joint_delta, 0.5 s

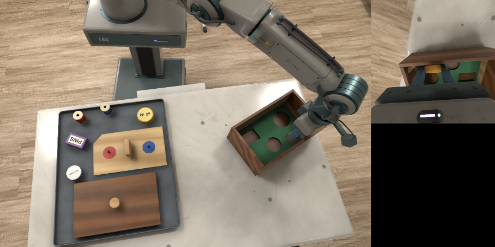R joints -48 70 12 36 -11 75 21, 506 561 69, 0 0 -100, 56 -83 0, 39. Torso joints 555. Camera 781 224 772, -38 0 -92, -2 100 1

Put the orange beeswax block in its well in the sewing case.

R500514498506499479501490
